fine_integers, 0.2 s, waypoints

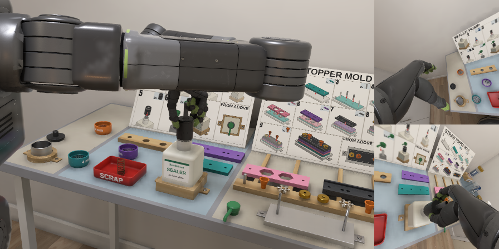R 356 -408 181, 0 -1 -100, 57 -82 1, 32, tips 17 23 124, 25 70 125, 7 71 125, -10 43 56, -22 41 51. L 498 -81 471, 0 0 -100, -100 0 0, 96, tips 15 12 123, 21 -106 124, 4 -106 125, -13 -107 122, -28 -104 102. Camera -523 -413 516, 93 0 -36, 2 -100 5
35639,-40831,18112,29903,9418,-1,3229,1650,2305,12429,2477,7014,12506,673,7053,12505,-979,4259,5605,-2166,4147,5113,49755,-8081,47125,22219,-22203,-93,9600,1502,1196,12309,2112,-10564,12424,396,-10617,12530,-1256,-10691,12154,-2814,-10437,10222

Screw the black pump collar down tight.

35788,-40767,18085,29908,9438,-24,1497,1646,2899,12329,2371,6706,12404,671,6751,12404,-988,4279,5572,-2106,4103,5159,49748,-8107,47149,22222,-22212,-82,9600,1502,1196,12309,2112,-10563,12425,396,-10616,12531,-1256,-10692,12153,-2814,-10436,10222
